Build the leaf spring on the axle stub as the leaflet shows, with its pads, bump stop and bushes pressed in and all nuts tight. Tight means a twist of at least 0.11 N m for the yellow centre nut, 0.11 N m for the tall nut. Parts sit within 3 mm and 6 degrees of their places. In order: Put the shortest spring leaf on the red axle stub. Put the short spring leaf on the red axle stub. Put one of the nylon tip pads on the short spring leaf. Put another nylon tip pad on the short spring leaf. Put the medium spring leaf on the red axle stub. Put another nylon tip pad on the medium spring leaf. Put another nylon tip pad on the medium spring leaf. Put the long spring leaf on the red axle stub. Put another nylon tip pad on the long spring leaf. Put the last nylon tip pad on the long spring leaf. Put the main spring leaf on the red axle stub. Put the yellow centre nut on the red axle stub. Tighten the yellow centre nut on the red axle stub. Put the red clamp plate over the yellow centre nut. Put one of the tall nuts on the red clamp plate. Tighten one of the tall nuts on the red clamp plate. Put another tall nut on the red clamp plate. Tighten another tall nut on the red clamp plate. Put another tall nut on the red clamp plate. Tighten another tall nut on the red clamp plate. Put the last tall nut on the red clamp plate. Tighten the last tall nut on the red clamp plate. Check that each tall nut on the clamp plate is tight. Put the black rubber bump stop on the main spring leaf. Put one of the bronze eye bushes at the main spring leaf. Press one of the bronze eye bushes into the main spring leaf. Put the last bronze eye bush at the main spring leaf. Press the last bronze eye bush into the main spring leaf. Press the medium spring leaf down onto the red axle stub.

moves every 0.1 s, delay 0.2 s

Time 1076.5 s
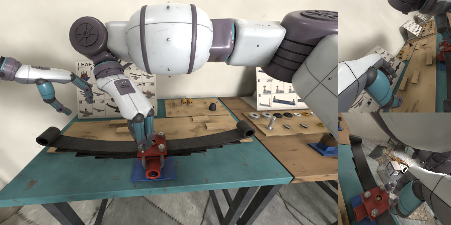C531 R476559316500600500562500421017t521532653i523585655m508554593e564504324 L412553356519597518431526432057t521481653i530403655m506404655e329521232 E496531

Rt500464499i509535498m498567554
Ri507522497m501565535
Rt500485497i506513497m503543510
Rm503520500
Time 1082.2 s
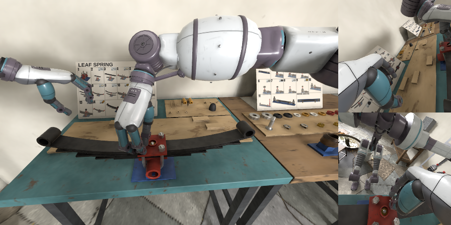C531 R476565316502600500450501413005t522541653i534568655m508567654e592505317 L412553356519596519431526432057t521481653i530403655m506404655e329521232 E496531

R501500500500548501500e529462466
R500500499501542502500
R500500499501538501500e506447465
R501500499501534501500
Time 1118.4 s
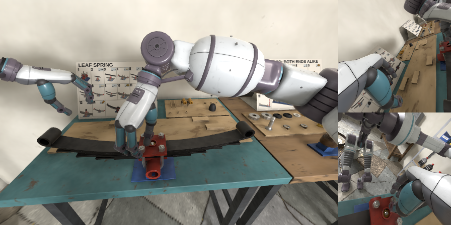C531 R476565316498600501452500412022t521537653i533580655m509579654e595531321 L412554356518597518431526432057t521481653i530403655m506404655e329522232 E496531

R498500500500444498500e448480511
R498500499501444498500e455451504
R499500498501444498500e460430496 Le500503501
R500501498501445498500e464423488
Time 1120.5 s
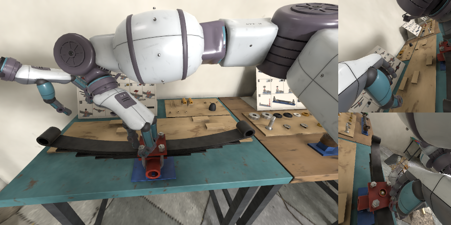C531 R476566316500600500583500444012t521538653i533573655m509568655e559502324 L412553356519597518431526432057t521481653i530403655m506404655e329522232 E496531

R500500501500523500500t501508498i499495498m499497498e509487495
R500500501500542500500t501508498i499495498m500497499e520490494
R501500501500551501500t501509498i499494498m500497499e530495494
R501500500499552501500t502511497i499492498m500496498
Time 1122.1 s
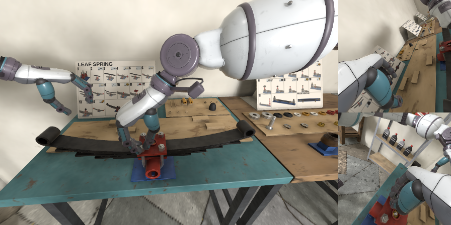C531 R476566316501600500401500486001t522545652i533567653m509565653e608489302 L412553356519597518431526432057t521481653i530403655m506404655e329522232 E496531

R500499497500527500500t501514496i498494498m499494497e499482487
R500499497500525500500e502495495
R500499497500525500500e500498498
R499499498501528500500e497500502
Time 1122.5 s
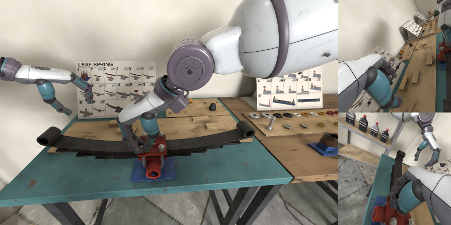C531 R476566316500600499404500529000t522545652i533566654m508565653e607474292 L412553356519596518431526432057t521481653i530403655m506404655e329522232 E496531

R499500498501530500500t502514496i499493497m500492497e496507508
R499500499500531500500e493514515
R499500499500535500500e486521524
R499500499500543500500e475527534
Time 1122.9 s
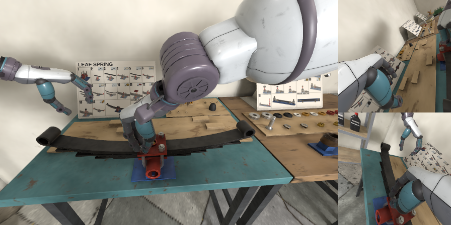C531 R476566316500600500424500565000t522545652i533566654m508565654e607474293 L412553356519597518431526432057t521481653i530403655m506404655e329521232 E496531

R498500499500548500500e461525537
R498500499500550499500e449521536
R497500499500542499500e450514528
R497500499501524499500
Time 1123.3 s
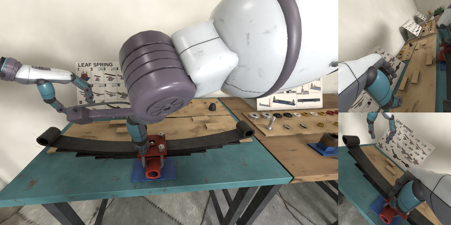C531 R476566316499600499476500597000t522545653i534567654m509564654e598484305 L412553356518597518431526432057t521481653i530403655m506404655e328521232 E496531

hold
hold
hold
Rt500509497i499496499m500496498
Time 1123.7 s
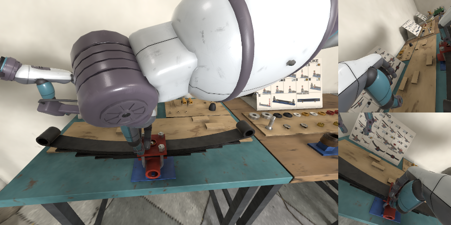C531 R476566316500600500507500600000t522545653i534567654m509564654e585487312 L412553356519597518431526432057t521481653i530403655m506404655e328522232 E496531

Rt500501500i500499500m500499500
Rt500499500i500501500m500501500
hold
R498500500t500499500i500501500m500502500
Ri500501500
Rt500496500i500504500m500505500
Rt500491500i500509500m500513500
Rt500491500i500510500m500516499
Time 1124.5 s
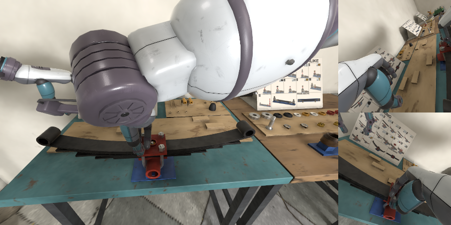C531 R476566316500600500507500600004t522543653i534569654m508567654e585487312 L412553356519597518431526432057t521481653i530403655m506404655e329522232 E496531

Rt500495500m501516499
Ri500504500m501509501
Rt500501500m500505502
R502500501m500500502
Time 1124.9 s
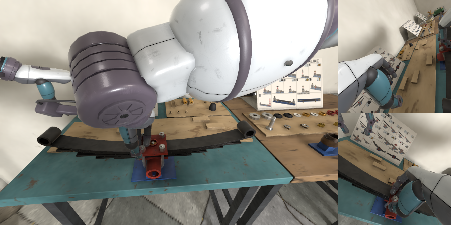C531 R476566316500600500506500600024t522535653i534579654m509579652e585487313 L412553356519596518431526432057t521481653i530403655m506404655e329522232 E496531

hold
R501501500499492500500m500499501
R501500499499472500500
R502499500499456500500m500500501e554529491
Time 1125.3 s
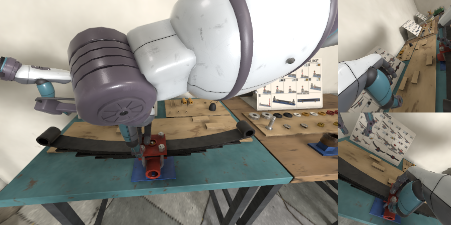C531 R476565316500600501505499600024t522535653i534580654m509580653e585487312 L412553356519596518431526432057t521481653i530403655m506404655e329522232 E496531

R503499501500452501500
R501499500500453501500e550532488
R500500500500456501500
R499499501499460502500e531527491
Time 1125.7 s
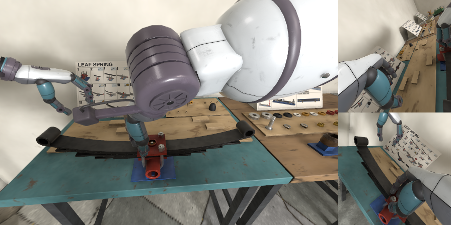C531 R476565316501600500449501586024t522535653i534580654m509580655e601496309 L412553356519596519431526432057t521481653i530403655m506404655e328522232 E496531

R500500501499462502500
R501500501499462501500
R501500501499462501500
R500500501499462501500e500527507
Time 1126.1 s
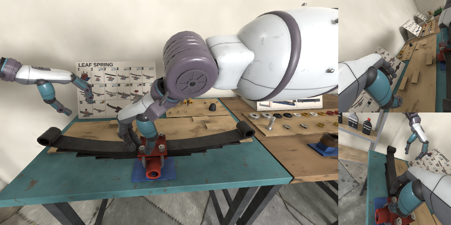C531 R476565316501600501410501543024t522535653i534580654m509580655e614507306 L412554356519596519431526432057t521481653i530403655m506404655e329522232 E496531

R500500501499461501500
R500499500499460500500e486527515
R499499500499458500500
R499500500499453500500e466525523
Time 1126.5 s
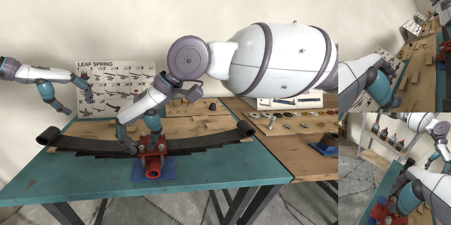C531 R476565316500600501401500489024t522535653i534580654m509580655e614518309 L412553356519597518431526432057t521481653i530403655m506404655e329522232 E496531

R499503500499449499500
R497502501499447499500e449518526
R497502500499446499500
R498502499500445499500t499498501e442507521
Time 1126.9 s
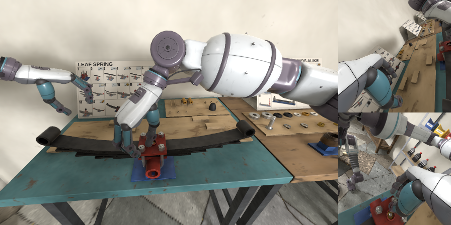C531 R476565315499600501430500428023t522537653i534580654m509580655e602529317 L412553356518597518431526432057t521481653i530403655m506404655e329522232 E496531

R498502500500455498500
R498500501500476498500
R500500500
hold
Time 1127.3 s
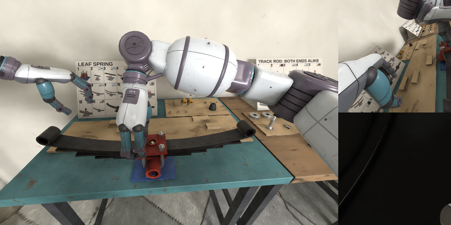C531 R476565315499600500491500400024t522535653i534580654m509580655e582533326 L412553356519597518431526432057t521481653i530403655m506404655e329521232 E496531

hold
hold
hold
R500500501
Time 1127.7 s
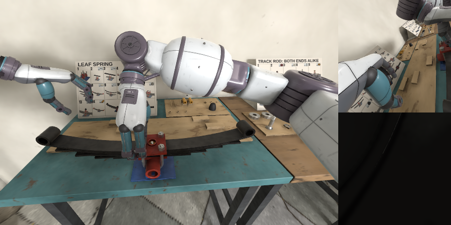C531 R476565315500600500493500400024t522535654i534580654m509580655e579533326 L412553356519597518431526432057t521481653i530403655m506404655e329521232 E496531

hold
hold
hold
Rt500503500m500498500
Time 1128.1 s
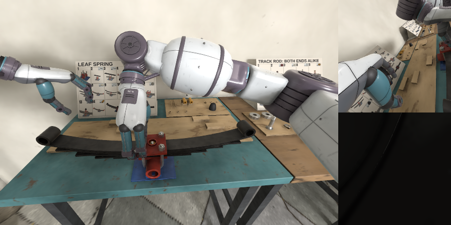C531 R476565316500600500493500400024t522535654i534580654m509580655e579533326 L412553356519597518431526432057t521481653i530403655m506404655e329521232 E496531

Rt500506500i500497501m500495500
Rm500495500
Rt500501500i500496500m500495500
Ri500494500m500495500
Ri500494500m500495500
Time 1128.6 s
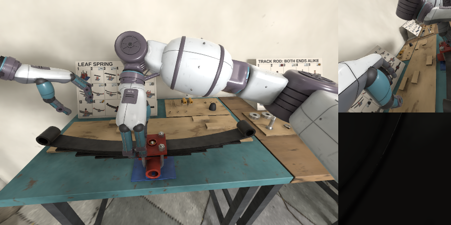C531 R476565316500600500493500400017t522539654i534577655m509576655e579533326 L412553356519597518431526432057t521481653i530403655m506404655e329521232 E496531

Ri500494500m500495500
Ri500493500m500495500
Ri500494500m500494500
Rt500505499i499498499m500498499
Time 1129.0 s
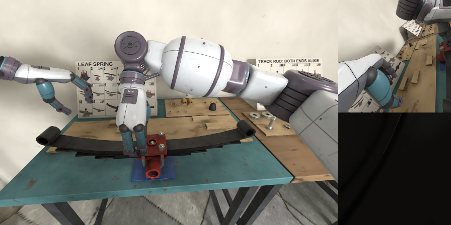C531 R476565316500600500493500400011t522539654i534571655m509570655e579533326 L412553356519597518431526432057t521481653i530403655m506404655e329521232 E496531

Rt501514496i498495497m499495496
Rt502522493i497491495m499492494
R500500501t502524492i498489495m499490494
Rt501520494i498489496m499492496
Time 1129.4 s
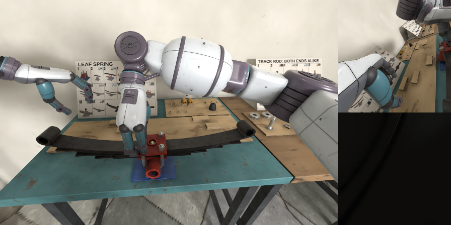C531 R476565316500600500493500400006t522541653i534569655m509568654e579533326 L412553356519597518431526432057t521481653i530403655m506404655e329521232 E496531

Rt501518493i498490496m499493497
Rt502521492i497488495m499493497
R500499499500502500500t502524491i497487495m500493497
R500500499500516500500t502525490i497486494m500493496e517496495
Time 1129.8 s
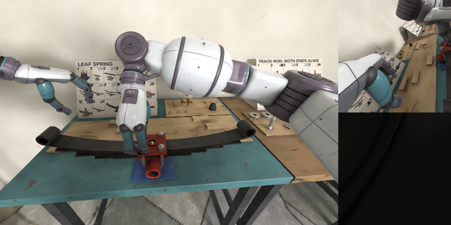C531 R476565316500600500493500400000t522545652i534567654m508563652e579533326 L412553356519597518431526432057t521481653i530403655m506404655e329521232 E496531

R501500499500534500500t502526490i496485494m500492496
R501500499500544500500m499491496e545493485
R502500499500546500500
R501500498500546500500e546488480
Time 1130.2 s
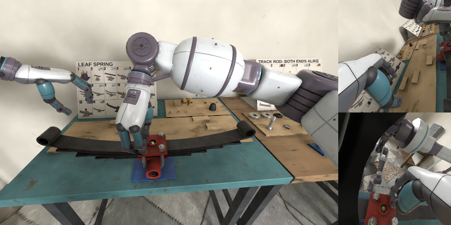C531 R476566316500600500462500407000t522546652i534566654m508561651e586533324 L412553356519596518431526432057t521481653i530403655m506404655e329522232 E496531

R499500498500547501500t504525490
R497499498500547502500i497486495m500498500e540481477
R496499498500546502500m500499500
R496500499501540502500e525473481
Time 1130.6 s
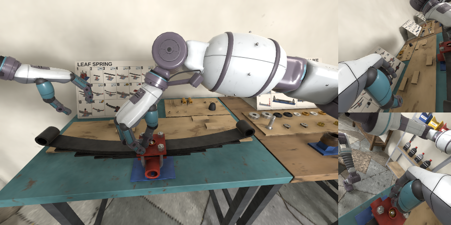C531 R476566316502600500413502451000t519550651i533564653m507553648e603527317 L412553356519597518431526432057t521481653i530403655m506404655e328522232 E496531

R496500499501533502500t506524490
R496500500500530501500
R496501501500529501500e505477491
R496501501501529501500
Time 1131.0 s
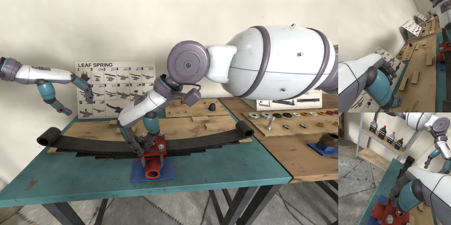C531 R477566316501600500400501504000t518550651i533562654m507552647e614518309 L412553356519596519431526432057t521481653i530403655m506404655e328522232 E496531

R496500502501529501500
R496500502500530501500
R496500503500530500500e486478501
R496501503501530500500
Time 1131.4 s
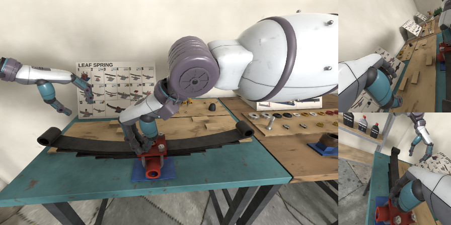C531 R477566316500600499410500545000t518551651i533562654m507552648e615509306 L412553356519596519431526432057t521481653i530403655m506404655e328522232 E496531

R496501503501530500500t507524490i497488494m500499500
R496501504501530499500e474479509
R497502505501528499500t507520493i498492497m500500501
R498505505501519499500t503516494i499497499m501500501
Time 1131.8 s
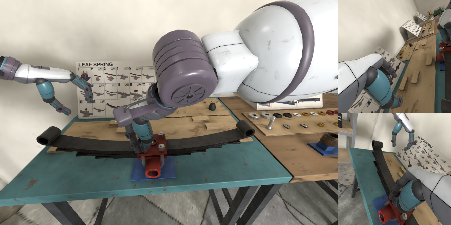C530 R476565315499600499437500578000t518552651i533559652m507553648e610501307 L412553356519597519431526432057t521481653i530403655m506404655e328522232 E496531

Rt503517494
R499505505500502500500t503518493i499497499m500499501
Rt503520492i499497499
Rt503521491m500499500
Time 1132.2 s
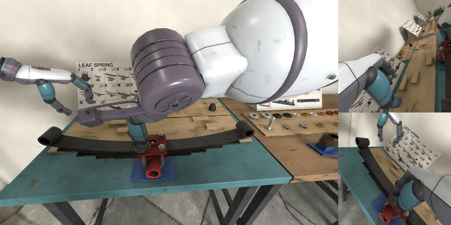C530 R476565316500600500455500589000t521552651i532555651m508553648e603496309 L412553356519596519431526432057t521481653i530403655m506404655e329522233 E496531

Ri498496498m500498499
Rm500498499
hold
Rt503519491i498494497m500497499
Rt503520491
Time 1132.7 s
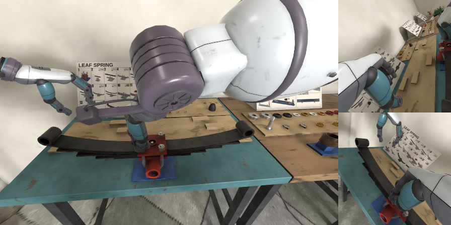C530 R476565316500600500455500589000t522556650i532555652m508553649e603495309 L412553356519596519431526432057t521481653i530403655m506404655e329522233 E496531

R499506505t502513494i499499499m500502501
R499505505t500497500i501510502m501513503e499507503
R499504505t499482503i502522503m501523505
R500504505t500479503i503522503m502526506
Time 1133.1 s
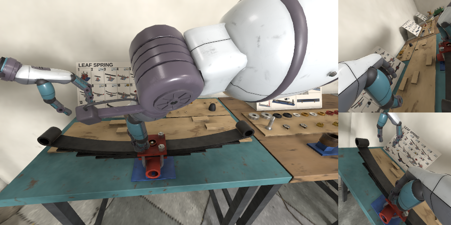C530 R476564316500600500455500589000t522556650i532556652m508554649e603495309 L412553356519596519431526432057t521481653i530403655m506404655e328522233 E496531

R500503506501494500500t500479504i502517503m501523507e506515503
R500502506500487500500t500484503i502518504m501521507
R500504504499479500500i499512502m501517506
R500504501500474500500i499506501m501515505
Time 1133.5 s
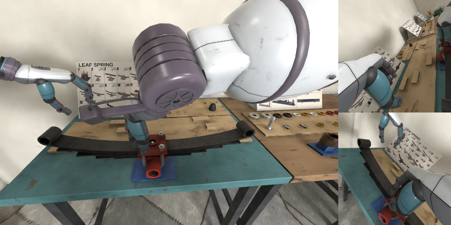C530 R476564316500600500450500587015t521537653i534574653m509571650e604498309 L412553356519596519431526432057t521481653i530403655m506404655e329522232 E496531

R500500500500472500500m500501500
R501499499500471501500i500499500m500496499
R500500500499471501500e515518496
R500501501499472501500m500497499
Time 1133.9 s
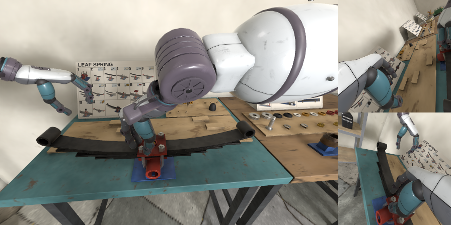C531 R476565316501600500422501563029t521534653i533582655m509585655e611506308 L412553356519596518431526432057t521481653i530403655m506404655e329522232 E496531

R499500501500481501500t500501500
R499501500500492501500
hold
hold
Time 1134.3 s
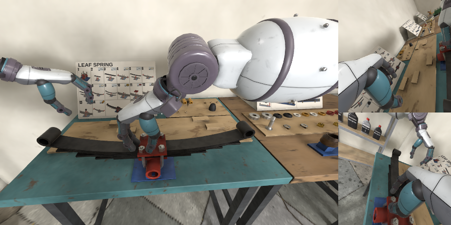C531 R476565316500600501406500534026t521534653i534581655m509581654e616513307 L412554356519597518431526432057t521481653i530403655m506404655e329522232 E496531

hold
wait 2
R501500500
hold
hold
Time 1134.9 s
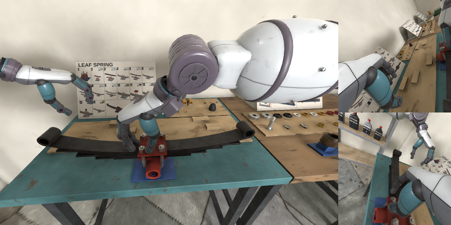C531 R476565316500600500406500534026t521535653i534581655m509581654e616514307 L412554356519597518431526432057t521481653i530403655m506404655e329522232 E496531

hold
R500502500500490500500t500502500i500498500m500498500
R500503500500480499500t500504499
R501503501499476500500t500501500i500499500m500499500e498515505 Le500501500
R500503501499478500500t500502500i500498500m500499500
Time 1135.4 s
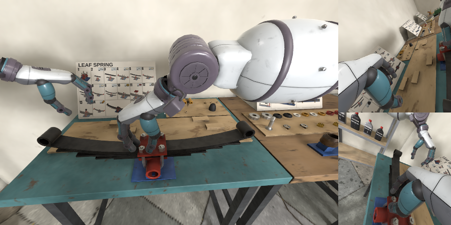C531 R476566316500600500404500529025t521535653i534581655m509581654e616515307 L412554356519596518431526432057t521481653i530403655m506404655e329522232 E496531

R500502501500486500500t501506499i500496499m500497499
R500502500t500499500i500499500m500499500
Ri500501500
Rm500501501
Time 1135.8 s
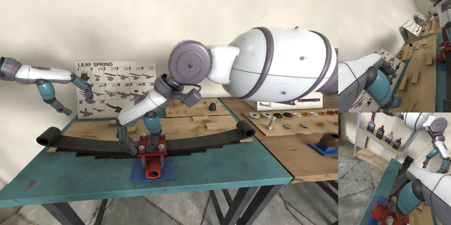C531 R476566316500600500400500500019t522538653i534578654m509579654e615520309 L412553356519597518431526432057t521481653i530403655m506404655e329521232 E496531

R500502500
Rm500501500
hold
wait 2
Rm500499500
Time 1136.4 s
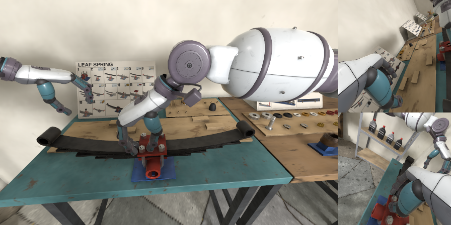C531 R476566316501600500400501500022t521536653i534579654m509579654e615520309 L412553356519596518431526432057t521481653i530403655m506404655e329522232 E496531

Rt500503500i500496500m500496500
Rm500495500
Rt500504500i500495500m500495500
Ri500495500m499500500
Rt500503500i500495500
Rt500503500i500495500m500501499
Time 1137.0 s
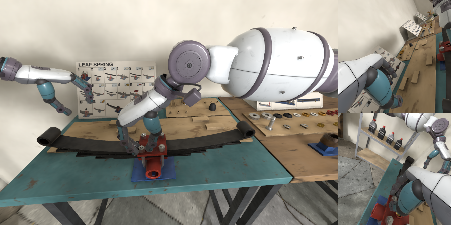C531 R476566316500600500400500500016t521539653i534574655m509576655e615520309 L412553356519596518431526432057t521481653i530403655m506404655e329522232 E496531

Rt500503501i500495500
Rt500503501i500499500
R500502501500505500500t500504500
R500503501500513501500t500506499
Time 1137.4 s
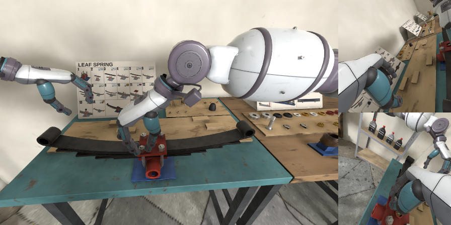C531 R476566316500600500400500500011t521542653i534570655m509577654e615520309 L412553356519596518431526432057t521481653i530403655m506404655e329522232 E496531

R500503501500518501500t500506499e505489494
R500502501500519501500t500505500
R499502502500519500500t500504500
R498502502500519500500t500504500e499485497
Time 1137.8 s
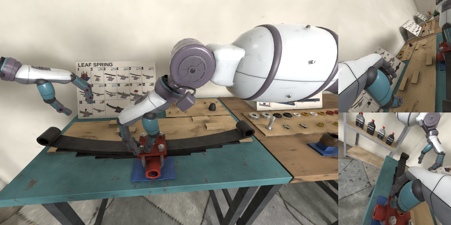C531 R477566316500600500402500519007t521546653i534571655m509578654e616517308 L412553356519596519431526432057t521481653i530403655m506404655e328522232 E496531

R498502502501514501500t500503499i499497499m500499500
Rt502514495i498492497m499494498
Rt503526490i497487495m499489496
R499501502500500500500t504531487i497486495m499487495
